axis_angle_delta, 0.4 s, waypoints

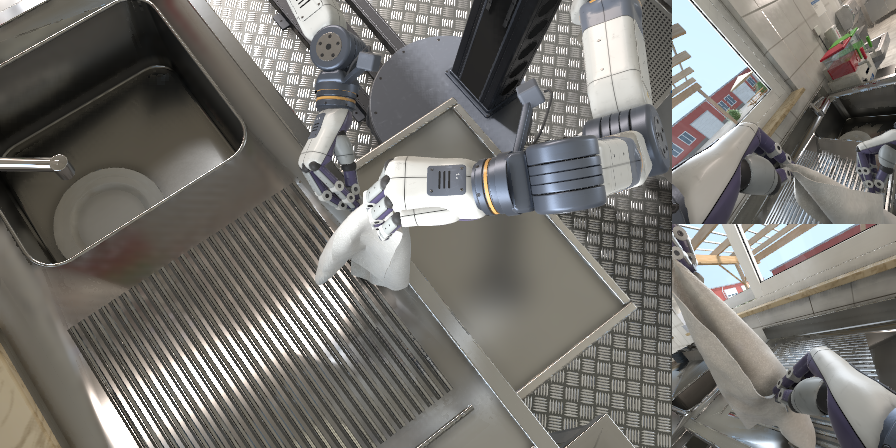R 605 287 1042, 4 87 -48, 99 3 14, 0, tips 14 45 125, 22 50 126, 5 50 127, -12 47 122, -28 49 109. L 634 371 1250, 29 -23 -93, -70 61 -37, 0, tips 15 -43 124, 22 -51 126, 5 -48 125, -12 -47 122, -28 -49 109. Camera 881 578 2056, -22 -26 -94, -80 60 2

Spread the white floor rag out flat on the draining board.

right position: 1.1 -3.2 3.1; rotation: -0.86 -0.52 0.02 11.7; thumb: 0.6 4.1 -2.4; index: -0.3 -2.5 -1.3; middle: 0.0 -1.5 -0.8; ring: 0.0 0.0 0.0; little: 0.0 0.0 0.0
left position: 0.7 1.9 0.4; rotation: -0.05 -0.13 0.99 10.9; thumb: 0.6 -3.8 -2.3; index: -0.3 2.5 -1.2; middle: 0.0 1.2 -0.6; ring: 0.0 0.0 0.0; little: 0.0 0.0 -0.1
